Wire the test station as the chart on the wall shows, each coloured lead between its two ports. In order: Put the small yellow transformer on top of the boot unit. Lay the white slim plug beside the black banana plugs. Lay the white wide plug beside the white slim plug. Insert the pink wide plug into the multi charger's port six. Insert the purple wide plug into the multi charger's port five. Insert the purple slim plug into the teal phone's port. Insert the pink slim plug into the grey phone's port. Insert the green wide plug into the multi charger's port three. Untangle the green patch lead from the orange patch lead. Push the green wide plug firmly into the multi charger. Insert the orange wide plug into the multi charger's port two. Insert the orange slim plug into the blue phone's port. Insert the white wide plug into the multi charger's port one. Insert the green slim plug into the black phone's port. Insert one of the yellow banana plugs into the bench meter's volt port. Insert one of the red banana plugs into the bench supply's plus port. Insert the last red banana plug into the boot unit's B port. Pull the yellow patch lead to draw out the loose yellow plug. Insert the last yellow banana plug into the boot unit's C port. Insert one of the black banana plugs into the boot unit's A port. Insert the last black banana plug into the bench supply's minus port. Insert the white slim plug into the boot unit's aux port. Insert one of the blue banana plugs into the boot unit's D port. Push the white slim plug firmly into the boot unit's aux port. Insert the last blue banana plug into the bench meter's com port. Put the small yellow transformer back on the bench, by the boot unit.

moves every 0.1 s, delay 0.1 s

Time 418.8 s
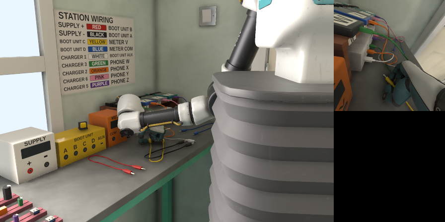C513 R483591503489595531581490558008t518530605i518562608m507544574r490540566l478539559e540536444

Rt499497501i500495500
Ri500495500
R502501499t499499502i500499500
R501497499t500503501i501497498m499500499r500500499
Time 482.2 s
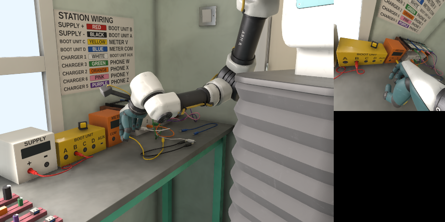C513 R466571458477597504473490596007t518532606i518563608m506543574r490540566l479539560e554527468

B479494502
B491497501
hold
hold
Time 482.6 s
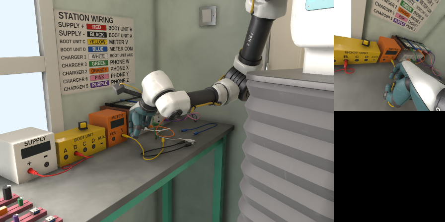C513 R471571462477597504472490596007t518532606i518563608m506543574r490540566l479539560e560529473

hold
hold
hold
hold
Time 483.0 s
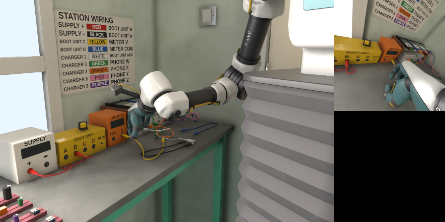C513 R471571462477597504472490596007t518532606i518563608m506543574r490540566l479539560e560528474

hold
hold
R502498500502497497500t500501500i500499500
R504497502503494493500
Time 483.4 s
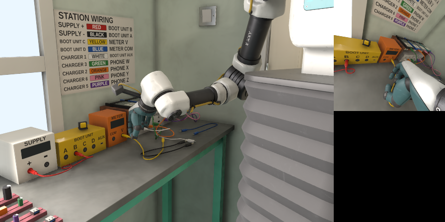C513 R471571462477597504472490595007t518532606i518563608m506543574r490540566l479539560e560528474

R507497503505488487500
R507497503506482483500
R507498502507478480500
R506498501507477478500
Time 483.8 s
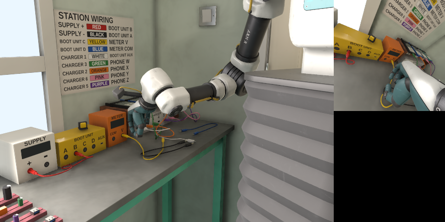C513 R474571464493599508453489588005t518532606i518562608m506543574r490540566l479539560e559525478

R505498501506477478500
R505497501505477478500
R505497501505477478500
R505498501504477477500
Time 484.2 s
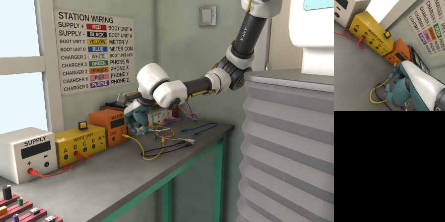C513 R477570465518596519427500568005t518533606i518562608m506543574r490540566l479539560e555521483

R504498501503477478500
R504498501503476478500
R503499500502476478500
R503499500501476478500
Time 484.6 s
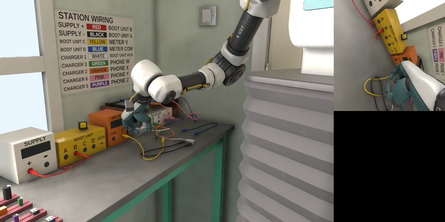C513 R480570467538587533412522543005t518533606i518562608m506543574r490540566l479539560e551518486

R503499500500476478500
R504500500499476478500
R503500500498475478500
R503500500497475479500
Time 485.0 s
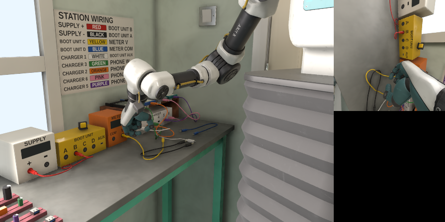C513 R482569468549573547413548515005t518533606i518562608m506543574r490540566l479539560e546516486

R504500500496475480500
R504500499496476480500
R504500499495475480500
R504501499494475481500
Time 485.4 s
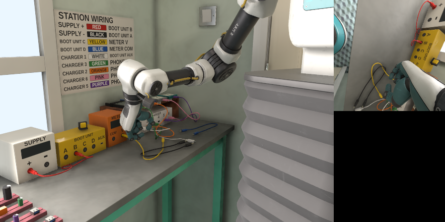C513 R483570469549562561430570485005t518533606i518562608m506543574r490540566l479539560e543515486

R504500500493475482500
R504501500492474482500
R504501499491474482500
R505501499490475482500
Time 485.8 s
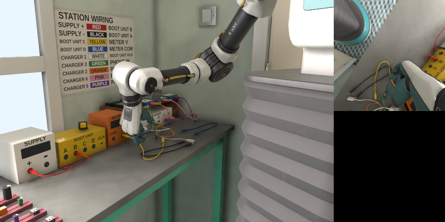C513 R484570470541557572459582459005t518533606i518562608m506543574r490540566l479539560e540514486

R505501499490475483500
R504501500489474484500
R504502500488474484500
R505501501488475485500
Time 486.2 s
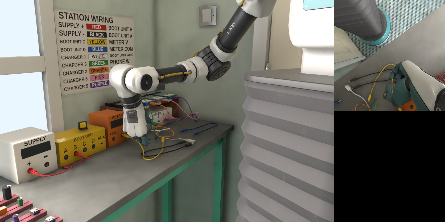C513 R486571470528559576496580440005t518533606i518562608m506543574r490540566l479539560e539513486

R505502501487475485500
R505502501486474486500
R505502501485474486500
R506502501485475486500
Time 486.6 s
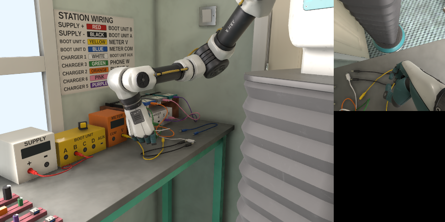C513 R487573470515567573534566432005t518533606i518562608m506543574r490540566l479539560e537511487

R505502501484475487500
R505503501483476488500
R505504502482476488500
R506505503481477488500
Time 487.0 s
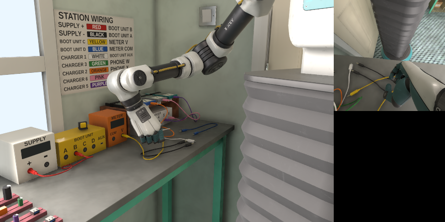C513 R489575471505580560566542438005t518533606i518562608m506543574r490540566l479539560e536509489

R506506503480478488500
R506507504478480488500
R506509505478483489500
R506510507479487490500
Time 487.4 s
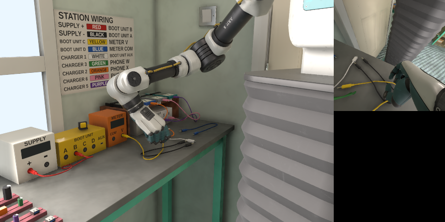C513 R491578472505593537587514452005t518533606i518562608m506543574r490540566l479539560e534507490

R506511507485494492500
R506510506491499494500
R504506503
hold
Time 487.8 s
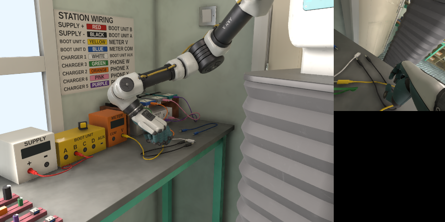C513 R493583474513597521591497458005t518533606i518562608m506543574r490540566l479539560e533507489

R501499499
hold
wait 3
R501498499
hold
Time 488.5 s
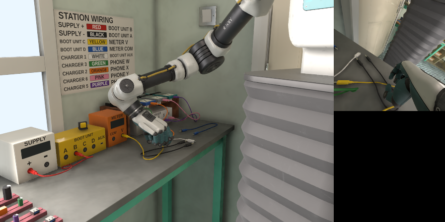C513 R493584474513597521591497458005t518533606i518562608m506543574r490540566l479539560e533508489

hold
hold
R502500501496491501500
R503502503492482501500
R504503505490476502500
